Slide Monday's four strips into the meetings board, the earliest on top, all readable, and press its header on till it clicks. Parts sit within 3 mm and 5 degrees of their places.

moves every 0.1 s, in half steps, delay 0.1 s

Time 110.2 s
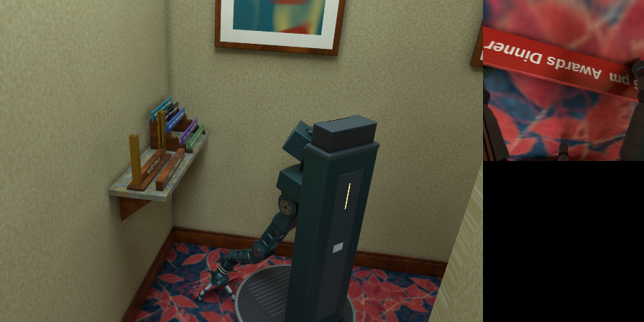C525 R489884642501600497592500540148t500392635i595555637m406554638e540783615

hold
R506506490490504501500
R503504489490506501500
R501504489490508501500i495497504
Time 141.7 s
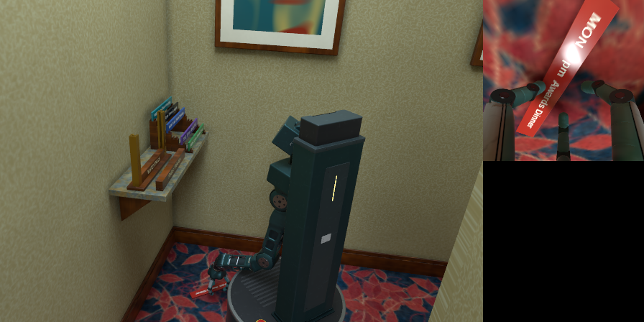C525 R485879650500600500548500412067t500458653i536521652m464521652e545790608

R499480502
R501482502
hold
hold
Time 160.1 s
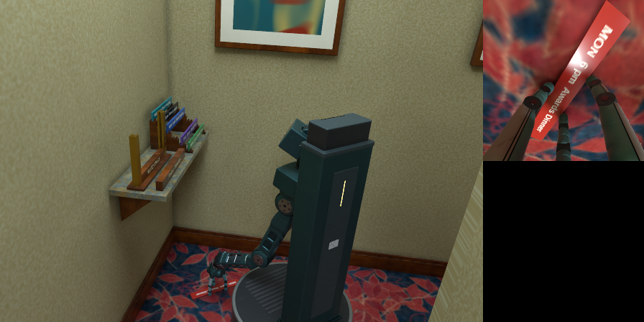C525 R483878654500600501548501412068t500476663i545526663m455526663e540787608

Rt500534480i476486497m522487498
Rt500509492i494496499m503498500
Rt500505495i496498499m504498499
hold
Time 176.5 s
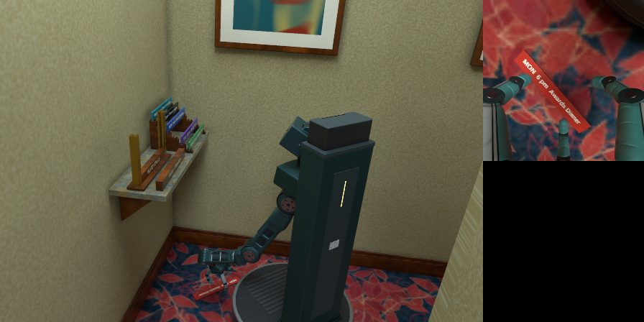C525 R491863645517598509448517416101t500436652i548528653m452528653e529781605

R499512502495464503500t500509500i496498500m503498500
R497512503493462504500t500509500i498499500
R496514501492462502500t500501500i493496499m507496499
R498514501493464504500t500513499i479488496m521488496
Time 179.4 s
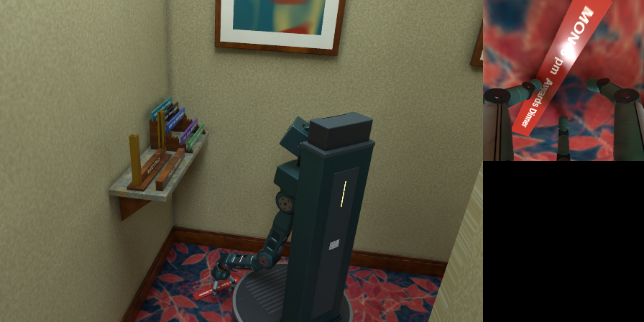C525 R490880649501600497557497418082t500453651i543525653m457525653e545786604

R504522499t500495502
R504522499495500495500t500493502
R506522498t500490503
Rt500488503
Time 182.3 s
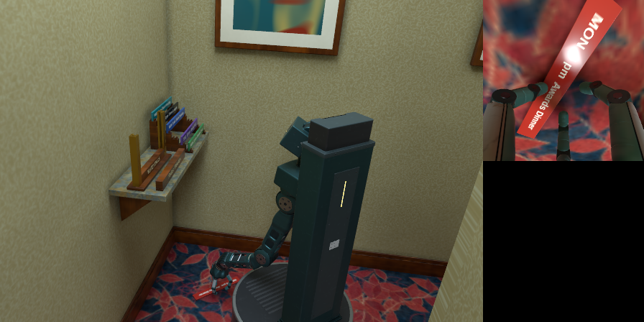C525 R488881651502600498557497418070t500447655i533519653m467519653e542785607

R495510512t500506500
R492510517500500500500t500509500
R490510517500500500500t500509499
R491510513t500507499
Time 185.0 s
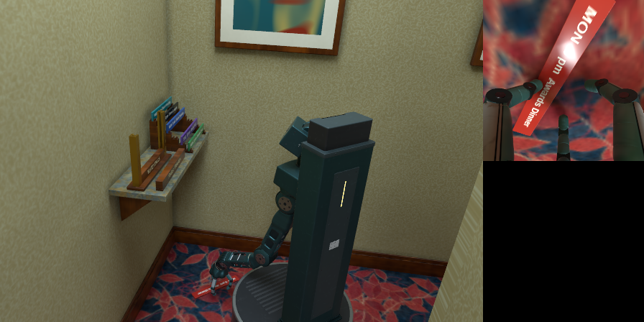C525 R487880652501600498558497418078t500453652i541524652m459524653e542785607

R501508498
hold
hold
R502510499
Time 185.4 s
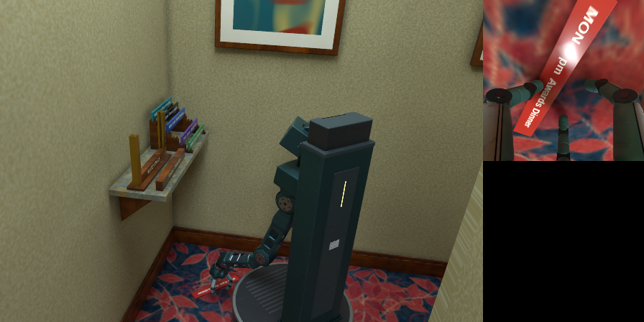C525 R487880652501600498557498418077t500454652i541524652m459524653e542785607

R501512502t500497501
hold
R503512497t500494502
Rt500493502
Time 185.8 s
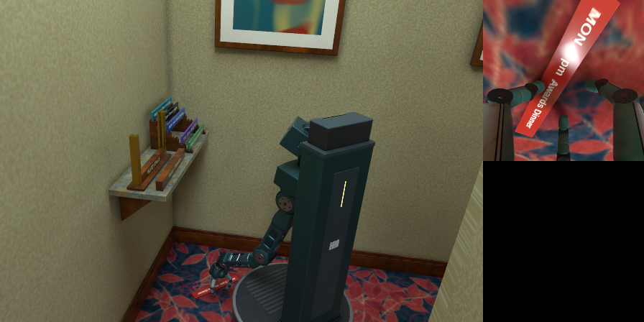C525 R486880652500600499557499418075t500457651i541524652m459524653e541785608

Rt500492502
Rt500491502
R503514497t500490502
R502514499t500489502
Rt500488502
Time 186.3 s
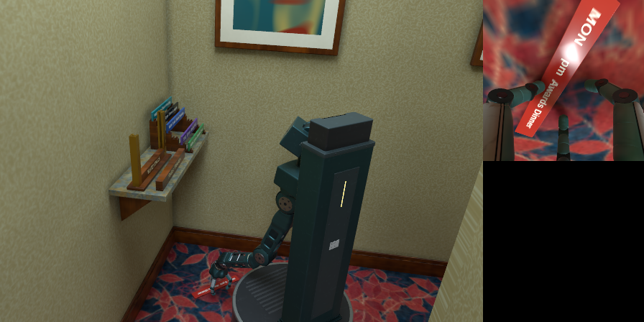C525 R486880653500600499557499418075t500457652i541524652m459524653e541785608

Rt500487502
Rt500492501
hold
Rt500499500
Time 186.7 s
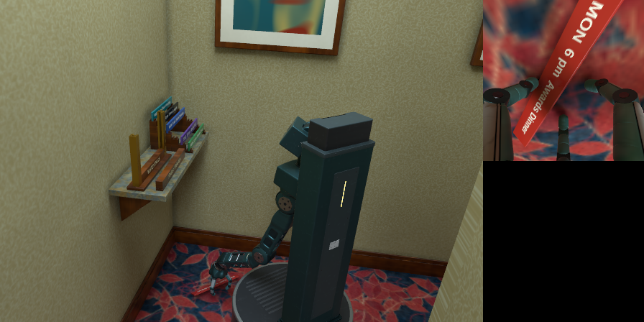C525 R487881652501600498558498418084t500445653i541524652m459524653e540784609

Rt500504500
Rt500505500
Rt500507500
Rt500507499
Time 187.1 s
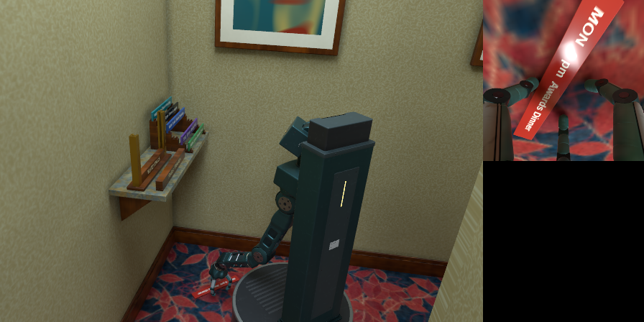C525 R486881653501600498558497418082t500447653i541524652m459524653e539784609

Rt500507499
Rt500506499
Rt500505499
hold
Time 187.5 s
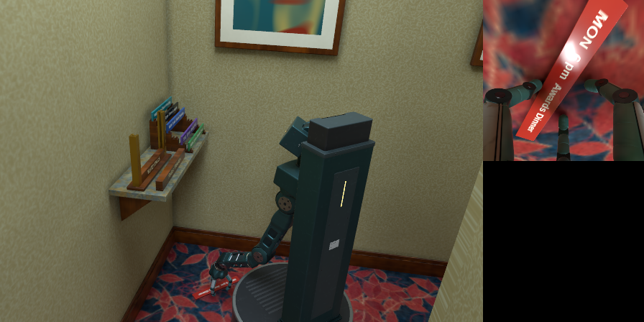C525 R487881652501600497558497418078t500453652i541524652m459524653e539784609

Rt500503500
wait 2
R499494502
R497488505t500501500
R498480507t500499500
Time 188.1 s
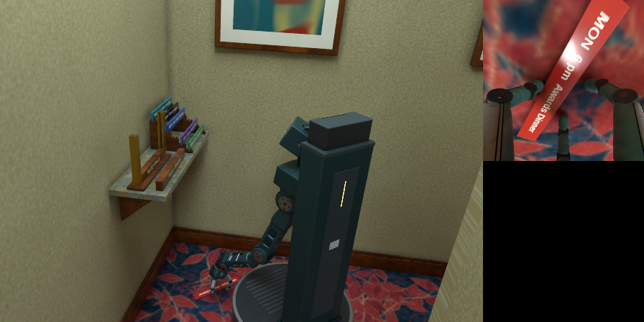C525 R487881653502600497558497418076t500455652i541524652m459524653e540784609

R501480504t500503500i498499500m502499500
R501484502t500505500i493496500m507496500
R500492500i490494500m509495500
R502500499t500505500i496497500m504497500
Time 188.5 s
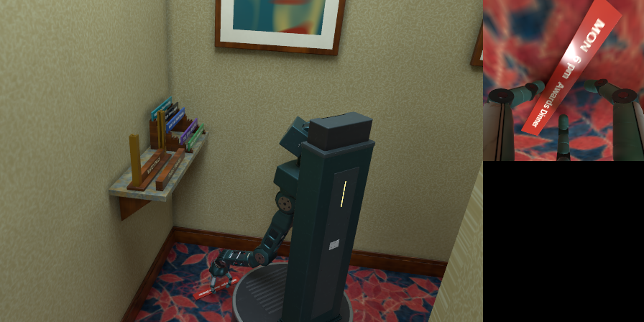C525 R486877653502600497557497418069t500458652i537522653m463522653e542785608

R502504499t500505500i496497500m505497500
R502504499t500508498i490494497m510494497
R500502500t500501500i498499500m502499500
R500502500t500508498i490494497m510494497
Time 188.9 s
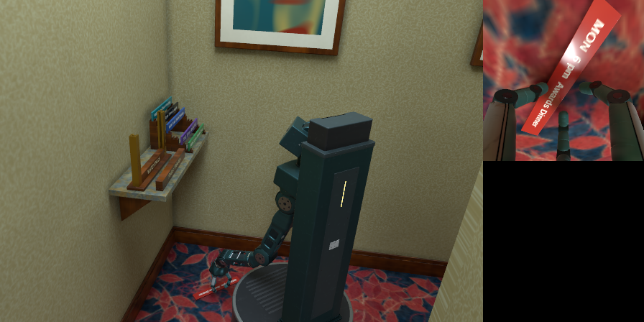C525 R487878653502600497558497418051t500466651i529517651m471517651e542785608

Rt500498501i503502501m497502501
hold
hold
hold
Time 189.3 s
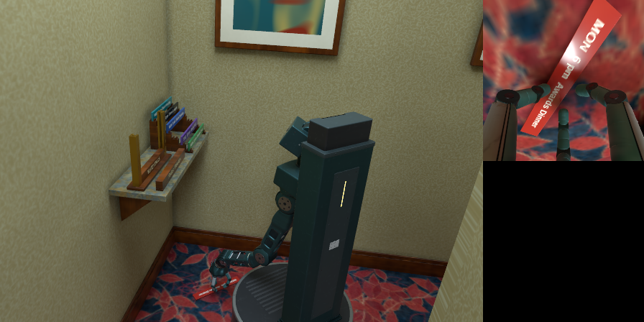C525 R487878653502600497558497418052t500465652i529517652m471517652e541785608

hold
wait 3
R503504495500502500500
R506510492
R506512492
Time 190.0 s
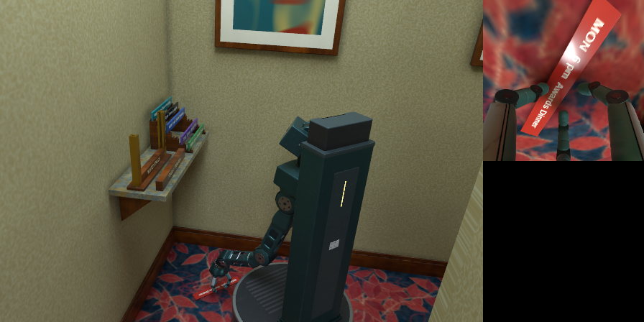C525 R487879652502600497557497418055t500464652i531518652m469518652e542785607

R501510498
R499510498
R499512498499500498500
R501514496t500498501
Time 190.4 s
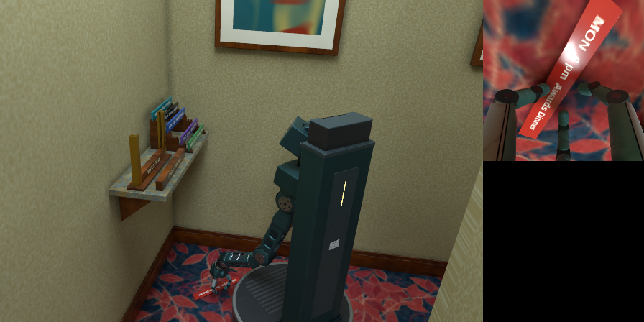C525 R487880653501600498557498418053t500466651i531518652m469518652e541785608

R503516495
R505518495t500495502
R505518495
R503516495t500493503
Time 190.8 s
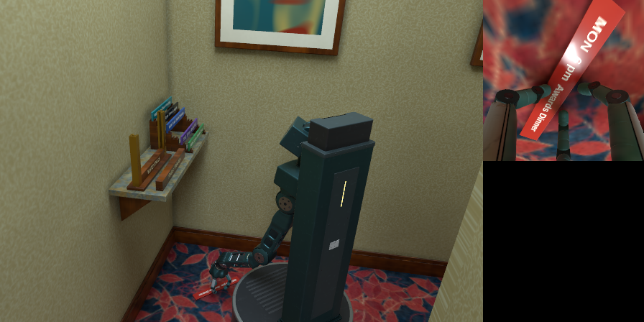C525 R487880653501600499557499418052t500469650i531518652m469518652e540784608

R503516497t500491504
R501516498t500490504
R501516498t500487505
R501516498t500485505
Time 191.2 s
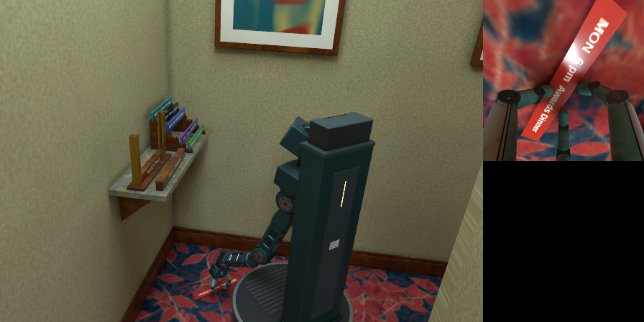C525 R486880654501600499557499418050t500472650i531518652m469518652e539784609

R501514498t500483505
R502514499t500481505
R500514500t500479506
R499514502t500477506
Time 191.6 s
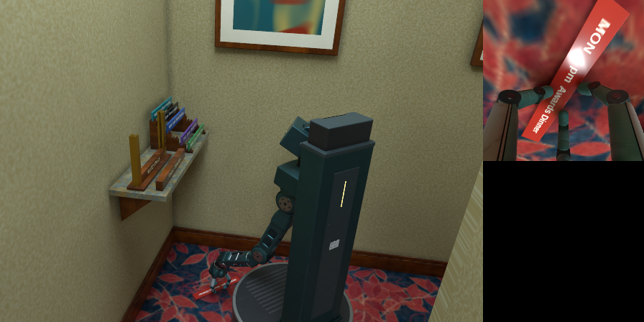C525 R486881654501600499557498418056t500463653i531518652m469518652e539784610

R499510504t500487502
Rt500495501
Rt500496500
Rt500497500
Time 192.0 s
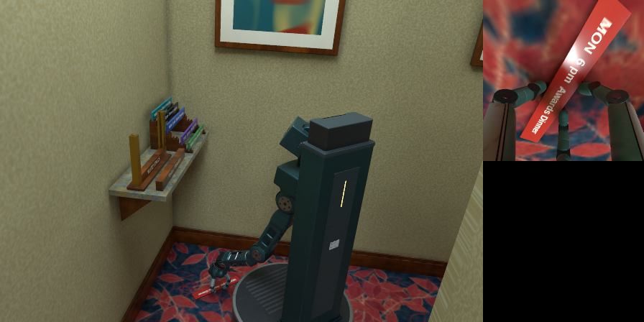C525 R485881655501600498557498418058t500459654i531518652m469518652e537783611

R502506499t500498500
R502504499t500494500i504502500m496502500
R504496499t500492500i507504500m493504500
R503486497t500491500i506503500m494503500
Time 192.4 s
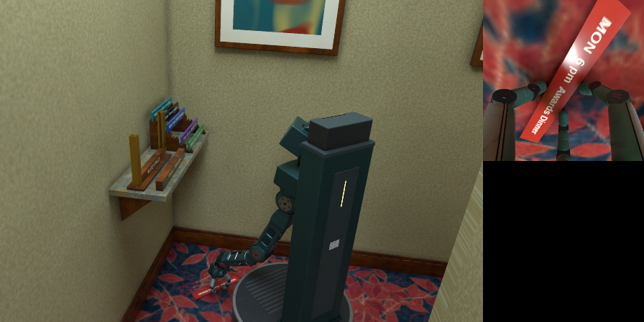C525 R486881655502600498557497418065t500456653i534520652m466520652e538783611

R499474498t500497500i503502500m497502500
R498466501t500504499
R498456501t500506499
R500450500
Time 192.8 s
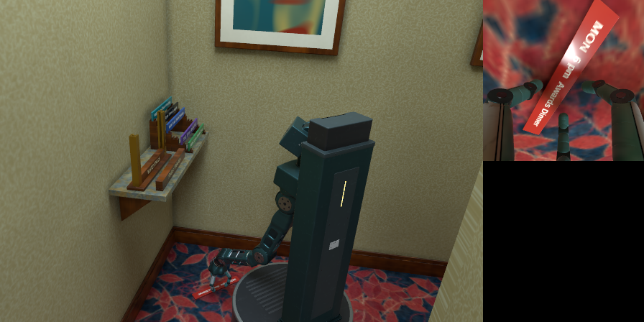C525 R486875655502600497557497418070t500456652i537521652m463521652e542785608

R499454498t500502500
R502466499500502500500t500502500i498499500m502499500
R503482497498510499500t500505500i496498500m504498500
R505494495494522500500
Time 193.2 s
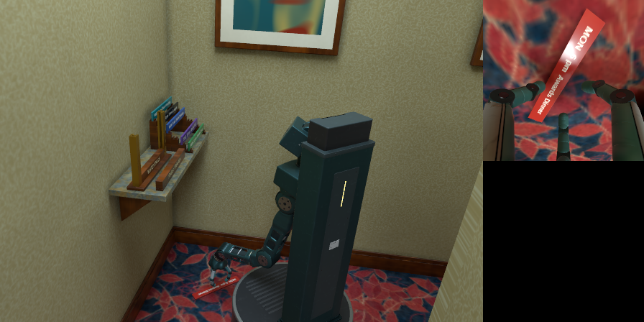C525 R486867654502600497554496416065t500459652i535520652m465520652e545786605

R506500492489538499500t500504499i495497499m505497499
R510500491487550499500t500514496i482490494m518490494
R510498491489560499500t500503499i496498499m504498499
R508498492491566498500t500497502i504502502m497502502
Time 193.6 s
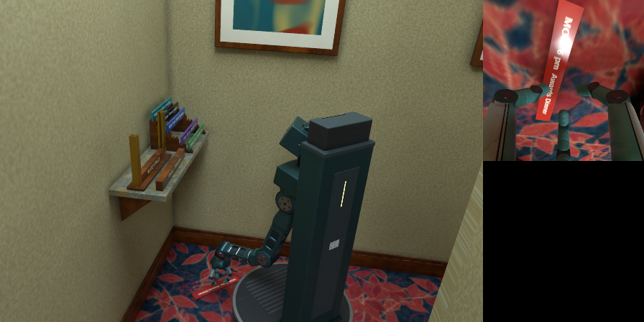C525 R488867652500599489525489404040t500470650i523513649m477514649e543785606

R504498493494568500500
R503498495496568499500
R505500495498568499500t500499500
R503500495498568499500
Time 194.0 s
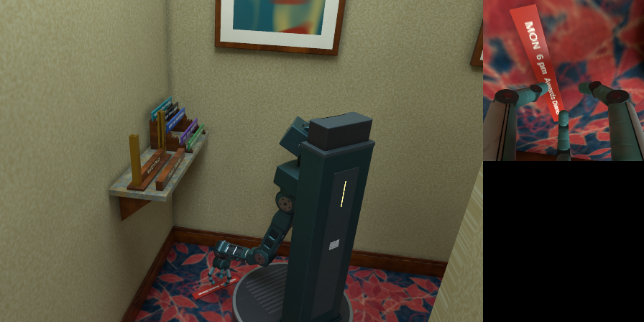C525 R489867651494599487477486404058t500463653i532519653m468518653e540784607

R505502495498568499500
R505500495497568497500
R506500492499568496500
R504498491499568496500
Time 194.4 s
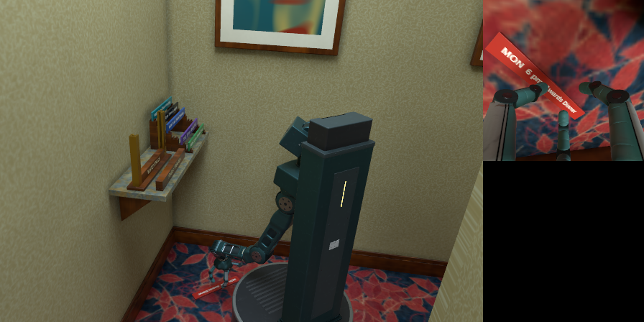C525 R490867650490599490435485426058t500463653i532519653m468518653e536783610

R507500488499568496500
R507500488498568494500
R508500485498568494500
R507498486498568494500
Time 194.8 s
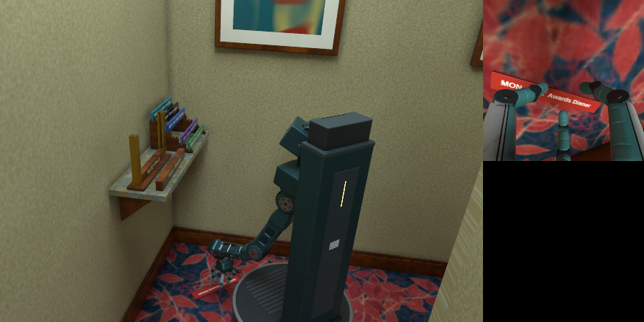C525 R491867647489599495407488465058t500463653i532519653m468518653e532781612

R508500485498568494500
R507500486501568496500
R507500486501568496500
R507500486499568496500
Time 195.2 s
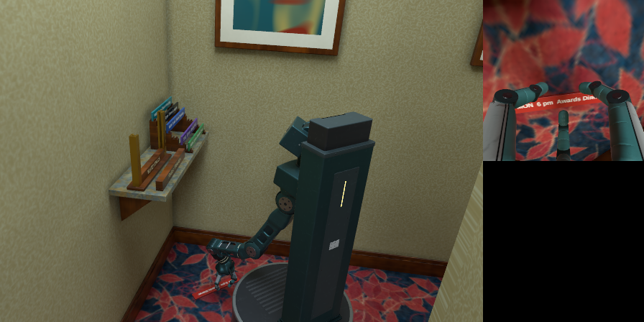C525 R493867644491600500401491513058t500463653i532519653m468518653e531780613

R506500490499568498500
R504500491499568498500
R504500493499566498500
R505500495497562497500
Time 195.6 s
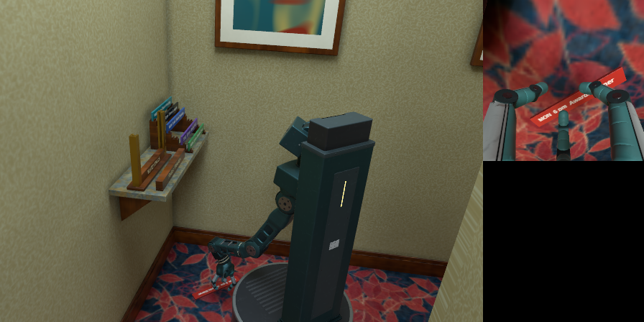C525 R493867642494600504418492557058t500463653i532519653m468518653e531780615

R503500495497552497500
R502500493497542497500
R503498495498530499500
R503498497499520498500
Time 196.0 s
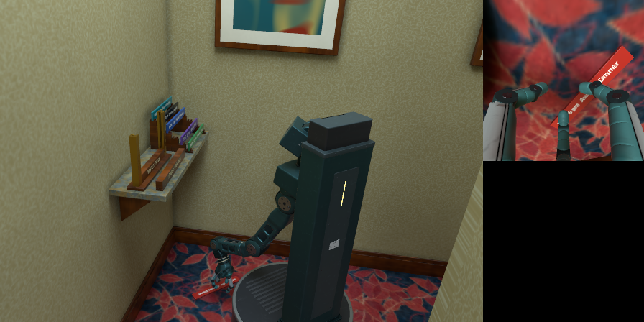C525 R494866641497600504440495580058t500463653i532519653m468518653e532780616

R502500499499510498500
hold
hold
hold
B504500500
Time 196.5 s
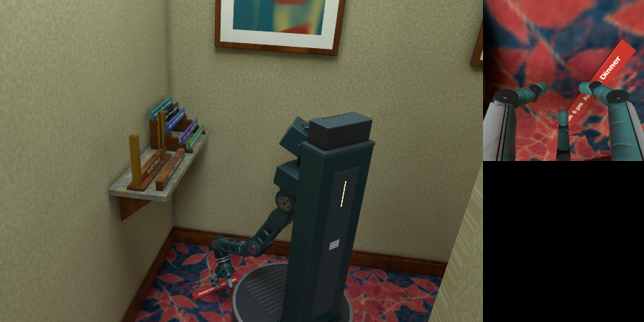C525 R495866641498600504443496582058t500463653i532519653m468518653e532780616

B517500500
B532500499
R498502501 B542500499
B539500498
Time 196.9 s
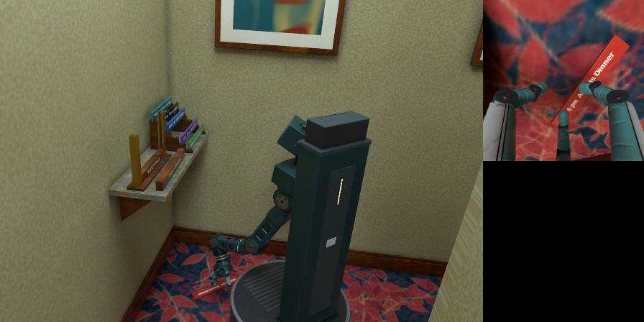C525 R490866648498600504443496582058t500463653i532519653m468518653e527780625

B527500499
hold
hold
hold
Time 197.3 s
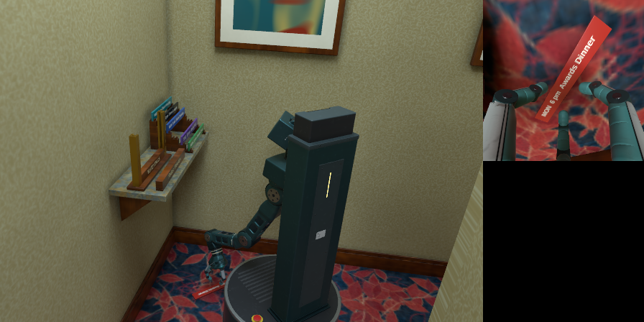C525 R485867656498600503443496582058t500463653i532519653m468518653e523780631

R500504500 B501500500
R500516500e500516500
R500530500e500532500
R500538500e502544499
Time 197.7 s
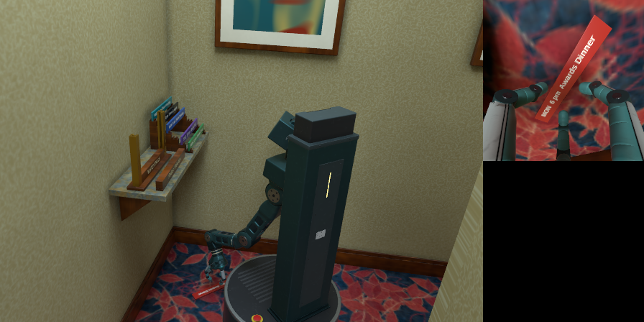C525 R485869656498600504443496582058t500463653i532519653m468518653e523783632

R500532500e500536500
R500518500e500520500
hold
hold
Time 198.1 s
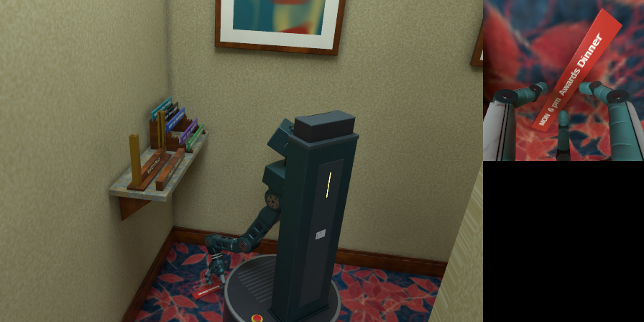C525 R485874656498600504443496582058t500463653i532519653m468518653e523788631

hold
R500508500e500508500
R500520500e500520500
R500526500e500528500
R500520500e500522500
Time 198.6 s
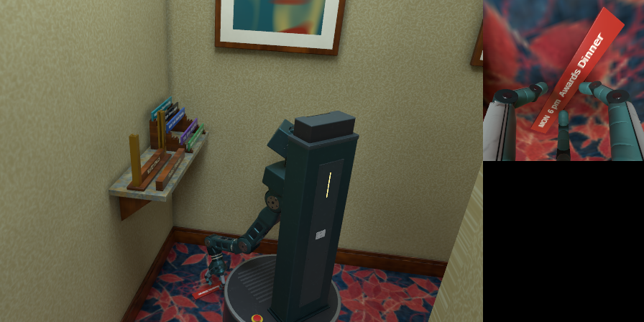C525 R485877656498600504443496582058t500463653i532519653m468518653e523791631

Re500510500
R500502500
hold
hold
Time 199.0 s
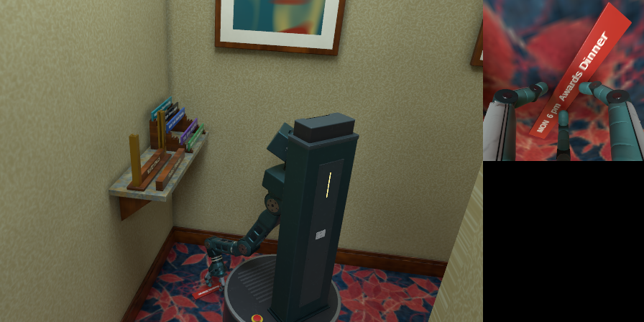C525 R485878656498600504443496582058t500463653i532519653m468518653e523792631

R498502501
R496506501501498502500
R496508501
R498510501
R498510501
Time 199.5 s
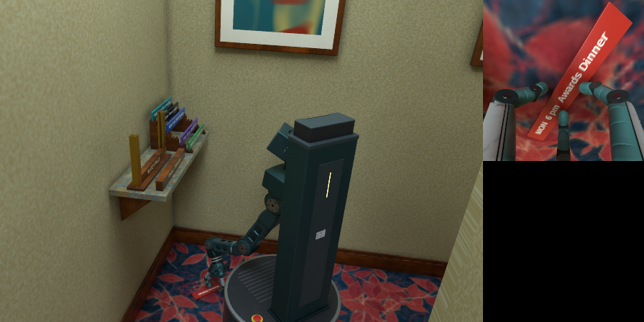C525 R484880656497600504443495582058t500463653i532519653m468518653e522791632

R500510500
R500510500
Rm499501500
hold
hold
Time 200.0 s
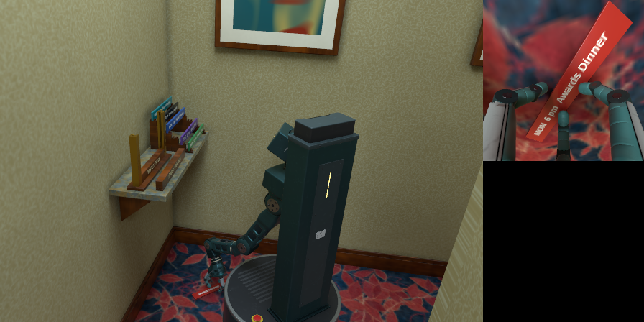C525 R484880656497600504443495582057t500463653i531518652m468518652e521791632

R502510499m499501501
R502512501i502501501
R501512502
R501512502
R501512502i503502502m498501502
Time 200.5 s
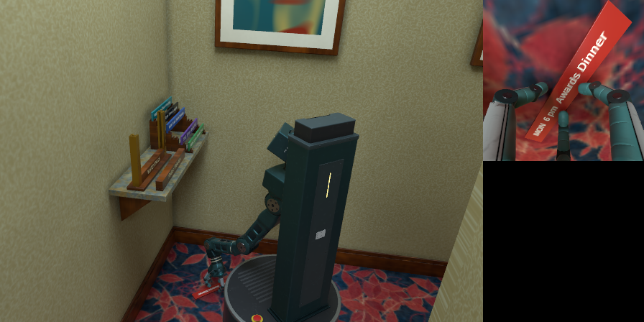C525 R484880657497600504443495582057t500463653i531518651m469518651e521790633

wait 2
Ri504502503m497502503
Ri505503503
R502512501m496502503
R502514501
R501514504i506503502m495503502
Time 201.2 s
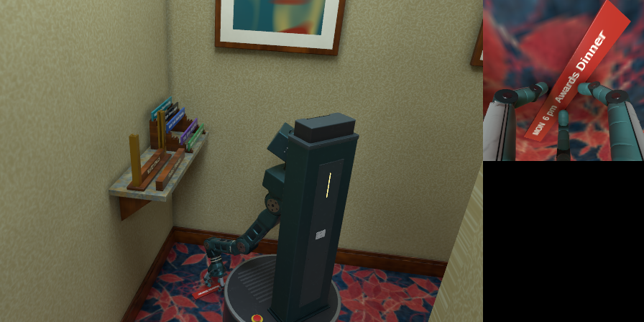C525 R483880657497600504443495582056t500463653i531518652m470517652e520790633

hold
Ri506504502m494504502
Ri507504502m493504502
hold
Ri507504502m493504502
Rm492504502
R504508499i508504502
R504504499m491505503
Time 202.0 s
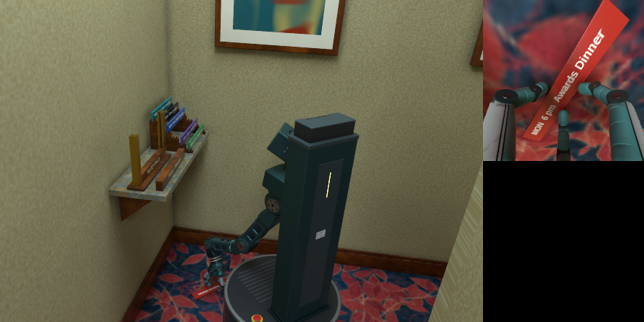C525 R483880658497600504443495582056t500463653i531518652m469518652e520790633

R505498496
R505494496
R507494494i501500500m495503501
R506496492i496498499m501499499
